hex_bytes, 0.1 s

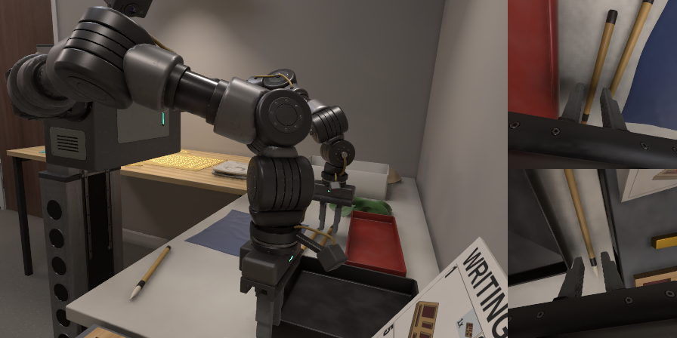R 38 319 424, 0 100 0, -41 0 -91, 26. L 223 344 868, -1 100 0, -91 -1 41, 26. Base. Camera 1161, 1 22 98, 100 -5 0

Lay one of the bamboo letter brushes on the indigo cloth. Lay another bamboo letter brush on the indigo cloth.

8087F7844800800800C317FC80781D800800800C43800800800
